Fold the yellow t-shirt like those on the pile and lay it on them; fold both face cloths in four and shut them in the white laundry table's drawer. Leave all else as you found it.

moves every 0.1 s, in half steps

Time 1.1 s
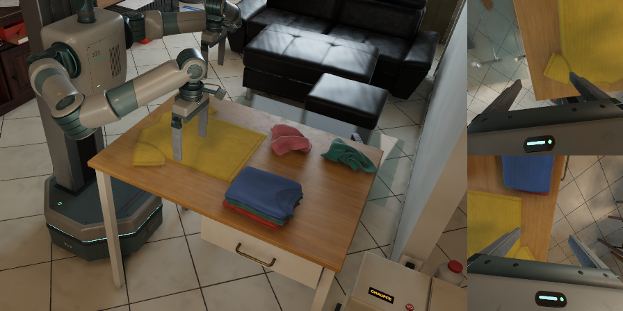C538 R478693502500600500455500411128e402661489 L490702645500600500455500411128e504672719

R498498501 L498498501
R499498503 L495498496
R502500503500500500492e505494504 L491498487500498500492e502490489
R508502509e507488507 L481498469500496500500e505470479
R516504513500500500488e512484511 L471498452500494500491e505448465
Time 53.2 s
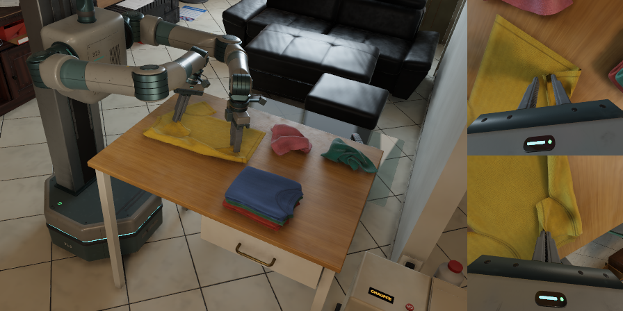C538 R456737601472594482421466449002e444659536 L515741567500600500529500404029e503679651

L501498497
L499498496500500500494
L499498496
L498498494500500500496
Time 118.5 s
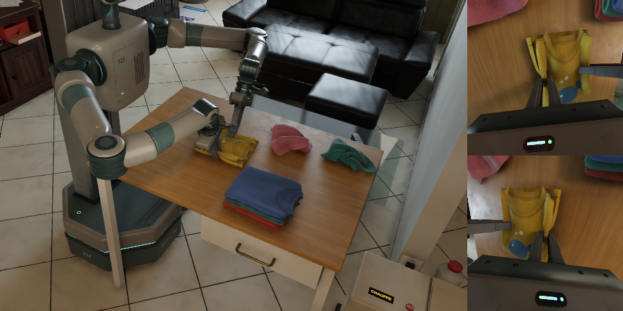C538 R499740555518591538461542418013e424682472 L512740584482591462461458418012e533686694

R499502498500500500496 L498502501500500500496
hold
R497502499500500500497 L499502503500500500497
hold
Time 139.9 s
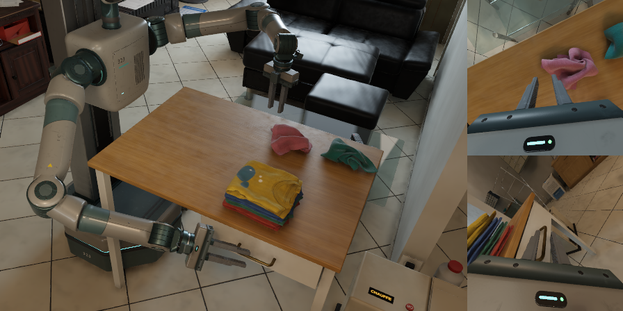C538 R525758453596529498474582449028e379718469 L553715599500600501575500434036e533654681

R508512519
R510516522
R513518523
R513520525e521510505
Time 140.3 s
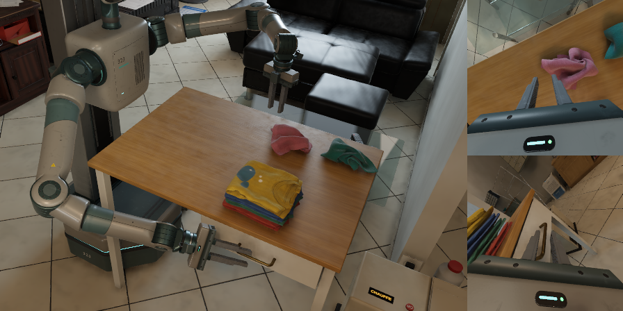C538 R527761455596529498474582449028e381718468 L553715599500600501575500433036e533654681

R515516526e518526512
R512512521e511540519
R507508514e507536517
hold
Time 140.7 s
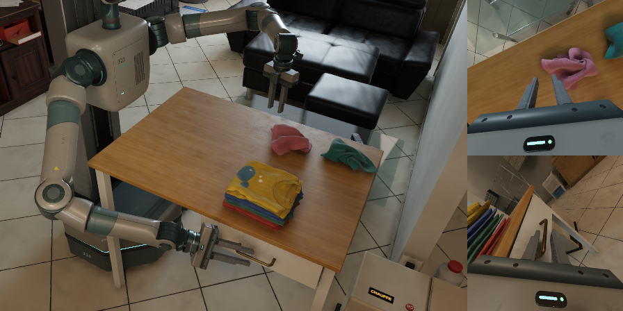C538 R529764458596529498474582449028e383722471 L553715599500600501575500433036e533654681

R499500506
hold
hold
hold
R498496504500500500490
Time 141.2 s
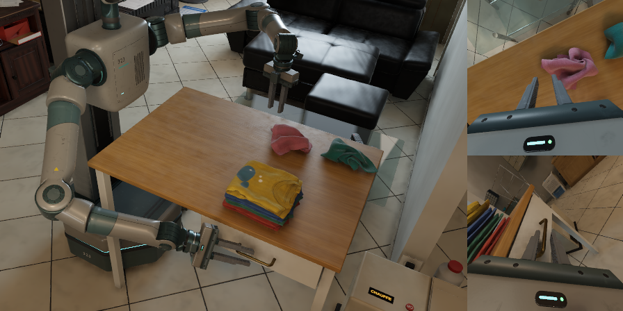C538 R529764458596529498474582449028e383724471 L553715599500600501575500433036e533654681

hold
hold
hold
R499496503500500500482
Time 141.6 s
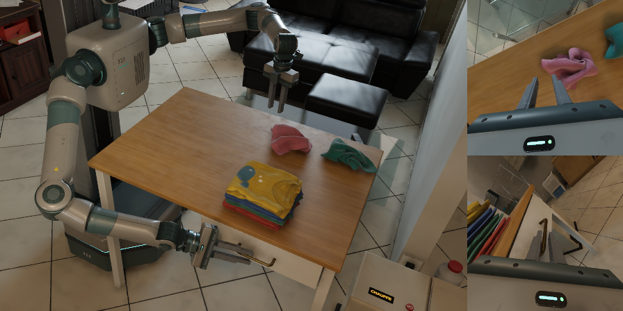C538 R529764458596529498474582449018e383724471 L553715599500600501575500433036e533654681

hold
hold
hold
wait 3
R499498498
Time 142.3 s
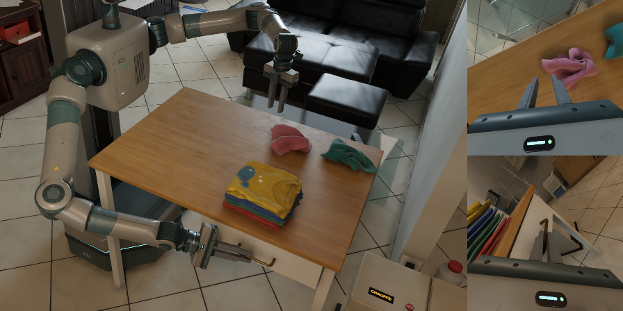C538 R529764458596528498475582449010e383723471 L553715599500600501575500433036e533654681

R498498494e516458481
R493498483e523424470
R486498473
R481498462
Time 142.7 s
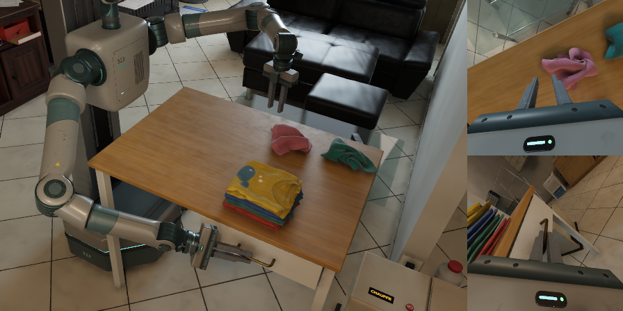C538 R528764457596528498475583449010e385715468 L553715599500600501575500434036e533655681

R476500458
R474500455
R473498453
R470496450
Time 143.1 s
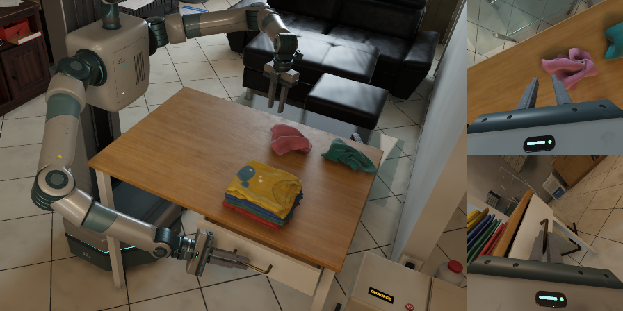C538 R525764451596528499475583449010e386705464 L553715599500600501575500433036e533655681

R471496447
R471496444
R472496446
R471496444
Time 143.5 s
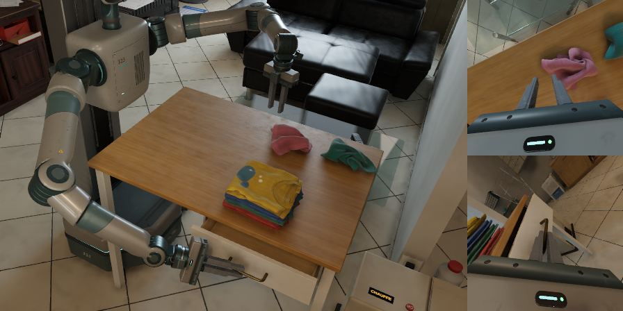C538 R521764443596528499475583449010e387699463 L553715599500600501575500433036e533654681

R472496446498502501500
R471498447
R471498447
R470498450
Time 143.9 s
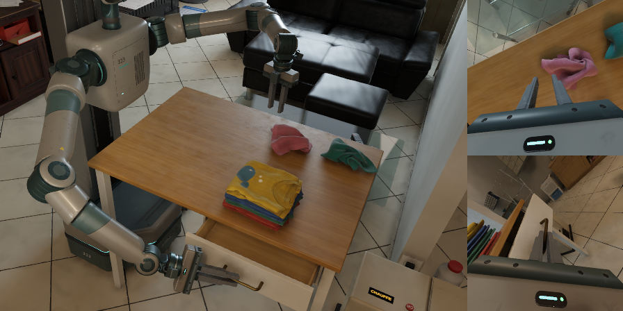C538 R517764436596528499475583449010e388696462 L553715599500600501575500433036e533654681

R471498452
R475498457
R477496460
R479496466
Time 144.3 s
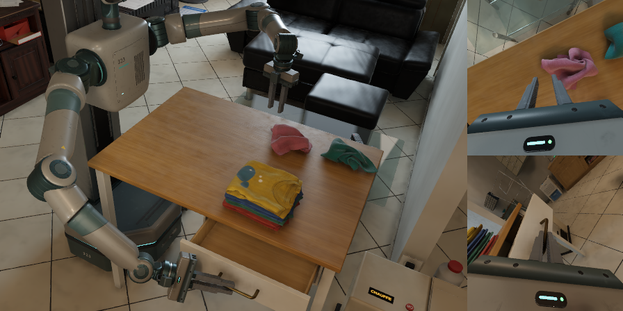C538 R514764429596529499475582449010e388694462 L553715599500600501575500433036e533654681

R483496473
R486494480
hold
hold
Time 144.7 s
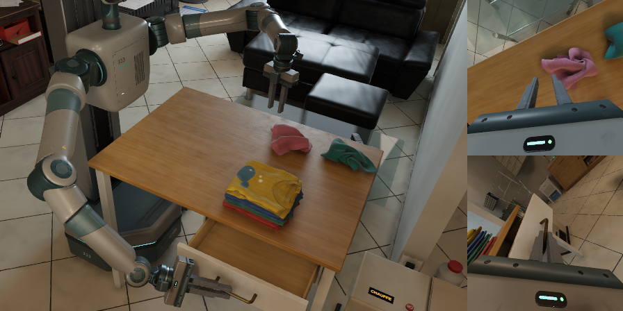C538 R512764426596529499475582449010e388694462 L553715599500600501575500433036e533654681

hold
hold
R493494493
R490494490
R486496480
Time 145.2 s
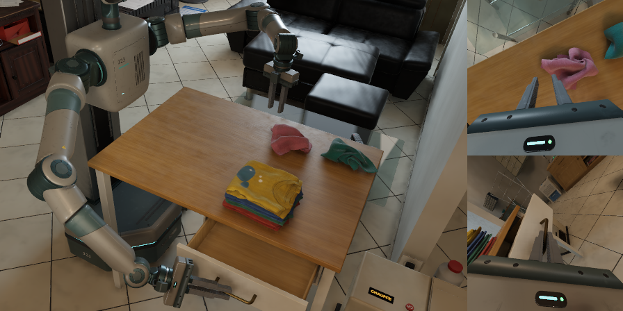C538 R512764425596529499475582449010e388694462 L553715599500600501575500433036e533654681

R483496475
R479496466
R476496461
R473496458
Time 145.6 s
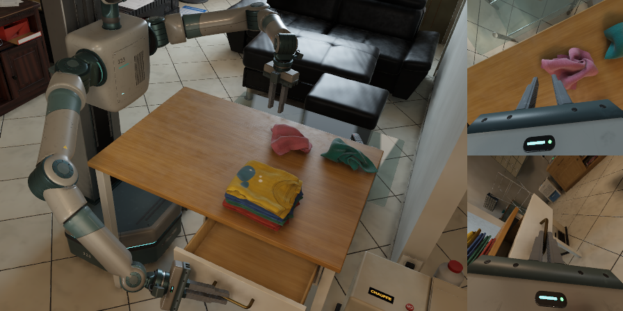C538 R510764421596529499475582449010e389694462 L553715599500600501575500433036e533654681

R473498458
R473496458
R472496456
R473496458
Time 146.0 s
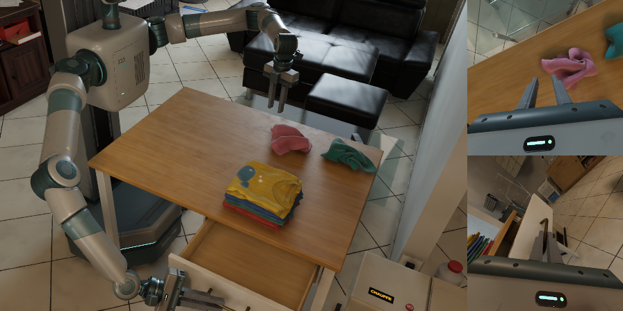C538 R507764415596529499475582449010e391695463 L553715599500600501575500433036e533654681

R476496461
R481494469
R485494479
R491494487
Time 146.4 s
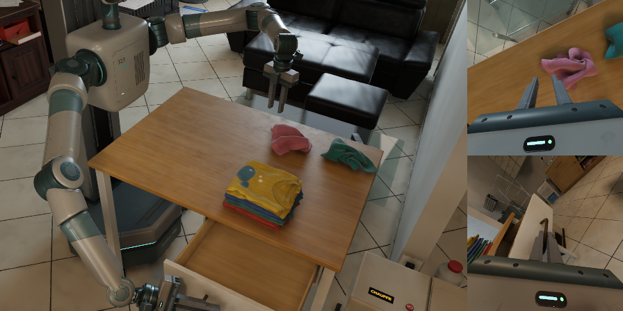C538 R504764410596529499475582449010e392696463 L553715598500600501575500433036e533654681

hold
hold
hold
R495494496498502501514 L499496506498498501500
R495494496498502501518 L498494511497498502500
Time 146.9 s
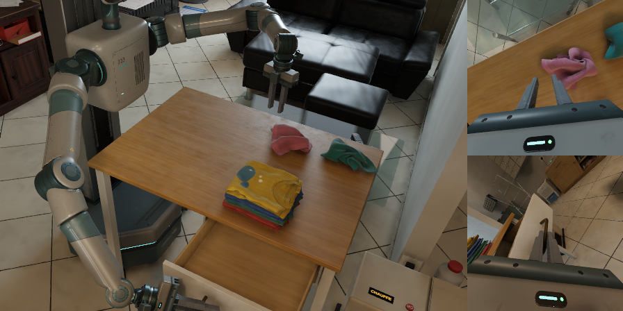C538 R504764409596529499475582449021e392696463 L553715599500600501575500434036e533654681

L498490521492496506500
R499494503 L499488530488494508500
R497492499 L501486540484490511500
R494488492 L500484546481488511500
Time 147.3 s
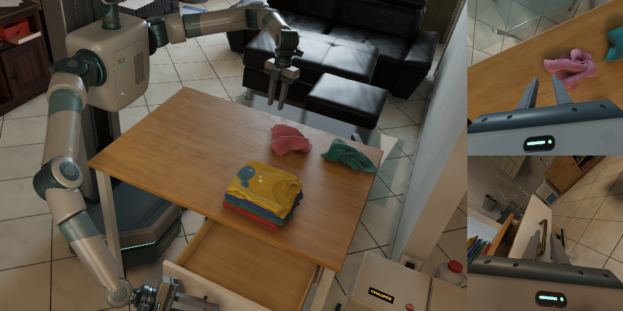C538 R503763409596529498474582449028e392696463 L553713602497600495577500436036e532656688

R490480478 L499482552477486513500
R486472466 L498482553476486514500
R486460461499504498500 L495482552477486516500
R486452461496508498505 L494482551477486516500e479518582
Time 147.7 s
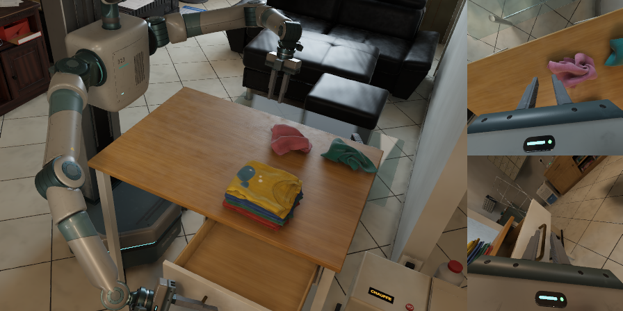C538 R502760404596529498474582449028e393695463 L553711610490598483581498442036e530659701

R493438466492518496500 L491482550477486516500
R501426470489526495500 L488482550475486517504
R509414477487532495500 L489480547475486517500
R510410483485534496503 L489480544475488517500
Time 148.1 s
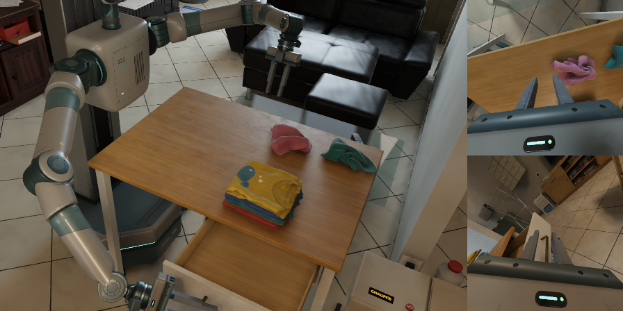C538 R502750398595526485470580448033e386689461 L551708618484594469586498449040e526662715

R509416492488530501500 L489482537479492515500
R507428500492524506500 L489488530481494511500
R506438505496520508500 L490490524484496509500
R507446510498518508500 L491492523486498507500
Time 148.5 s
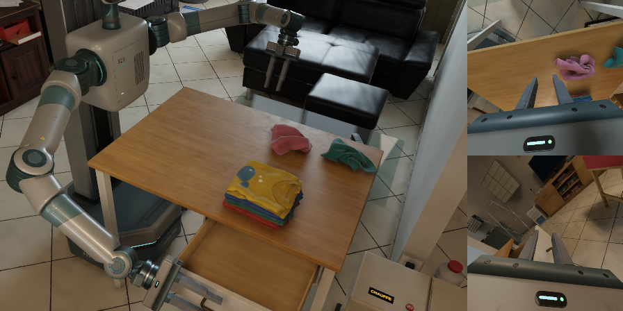C538 R503738397591526469461577449036e376686460 L550706623479588458588499453040e522665724

R506448515500516510500 L491492523487498509500
R506448523501512512500 L490492521487500509500
R504446524499512513500 L490490521486500507500
R504442527500510514500 L489490520486500507500
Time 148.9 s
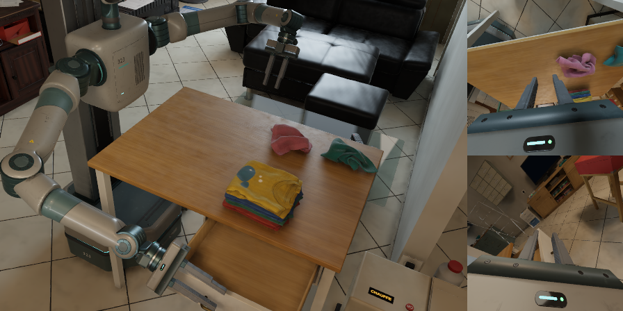C538 R504730400587532462452574453036e370691461 L549705626475584452588499453040e520668729

R510438542503510518500 L489490522482498510500
R515432560505508525500 L487488526479498512500
R520428581506502530500 L485488527479498512500
R522430595508496533500 L484488526481498511500
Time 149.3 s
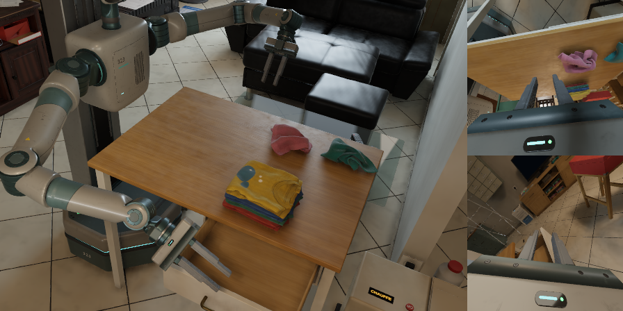C538 R507721408580543459441568457036e371688460 L547703629471577443589500454040e516671735

R520438603509488535500 L486490519484498509500
R517448610509484535500 L489492512488498508500
R516454611508480536500 L493494507493500505500
R515456609508476533500 L495496503
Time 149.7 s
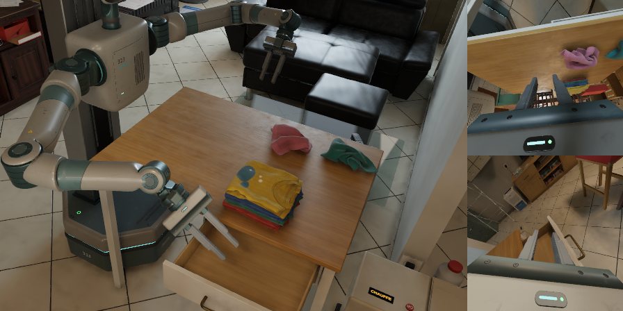C538 R510712424573559467432558455036e377681460 L545702632468571437589500455040e513672739

R510456602507474532500
R508458599506470530500
R504462597505470528500
R504468597504468527500
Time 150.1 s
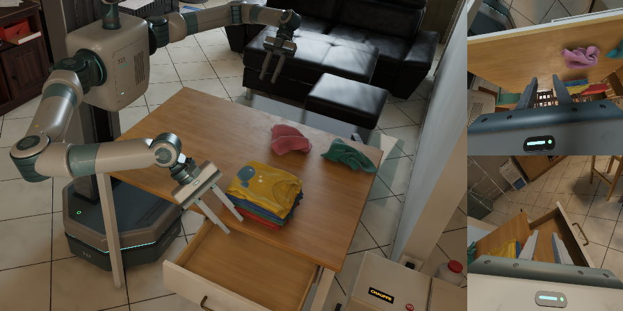C538 R512705440566572479431548446036e384675460 L545702632468571437589500455040e513673739

R502472594504468527500
R502474591502468528500
R499474586499468527500
R499476583498468526500
